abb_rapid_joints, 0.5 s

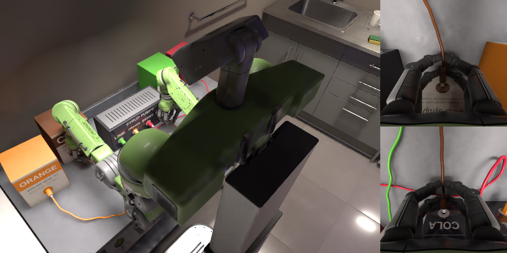R joints 3 -22 85 46 122 145 29, 480 -223 58, -3 0 -100, -1 100 0, 2, tips 19 -10 147, 18 8 147, -18 13 145, -18 -14 145. L joints -2 9 69 25 129 136 39, 571 180 57, -7 0 -100, 3 100 -1, 2, tips 19 8 148, 18 -10 147, -18 -14 146, -18 13 146. Torso joints 704. Base. Camera -215 408 1025, 45 -51 -73, -72 -70 4
T_ROB_R: MoveAbsJ [3.5,-21.6,85.3,46.1,122.3,144.5,28.7], vmax, fine, tool0;
T_ROB_R: g_MoveTo 1.5;
T_ROB_R: Set_thumb [18.8,-9.8,147.4];
T_ROB_R: Set_index [18.4,7.7,146.8];
T_ROB_R: Set_middle [-18.4,12.9,145.1];
T_ROB_R: Set_ring [-18.4,-13.7,145.2];
T_ROB_L: MoveAbsJ [-1.8,9.4,68.8,24.9,129.1,136.3,39.2], vmax, fine, tool0;
T_ROB_L: g_MoveTo 1.8;
T_ROB_L: Set_thumb [18.8,7.7,147.7];
T_ROB_L: Set_index [18.4,-10.1,147.0];
T_ROB_L: Set_middle [-18.4,-14.3,145.6];
T_ROB_L: Set_ring [-18.4,12.7,145.7];
Set_torso [703.9];
Set_base [0.0,0.0,0.0];

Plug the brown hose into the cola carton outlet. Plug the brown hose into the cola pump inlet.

T_ROB_R: MoveAbsJ [3.5,-17.8,83.1,44.3,122.9,143.9,29.2], vmax, fine, tool0;
T_ROB_R: g_MoveTo 0.0;
T_ROB_R: Set_thumb [18.6,20.8,128.7];
T_ROB_R: Set_index [18.4,-32.2,118.5];
T_ROB_R: Set_middle [-18.4,-22.3,122.8];
T_ROB_R: Set_ring [-18.4,21.4,123.8];
T_ROB_L: MoveAbsJ [-1.8,13.2,65.3,24.1,130.0,135.0,40.1], vmax, fine, tool0;
T_ROB_L: g_MoveTo 0.0;
T_ROB_L: Set_thumb [18.5,-22.8,128.8];
T_ROB_L: Set_index [18.4,30.5,119.4];
T_ROB_L: Set_middle [-18.4,21.9,123.9];
T_ROB_L: Set_ring [-18.4,-24.5,123.0];
